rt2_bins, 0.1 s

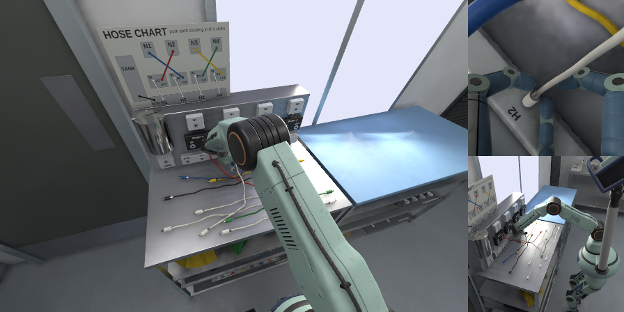R 661 24 37, 35 -45 -82, -3 87 -49, 28, tips 0 -22 132, 19 11 132, -18 11 132. Base. Head -15 45. Camera 49 189 696, 68 -18 -71, -26 -97 0

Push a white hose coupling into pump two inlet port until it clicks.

0 128 128 128 128 128 128 221 128 130 128 126 127 128 130 127 128 128 128 128 128 128
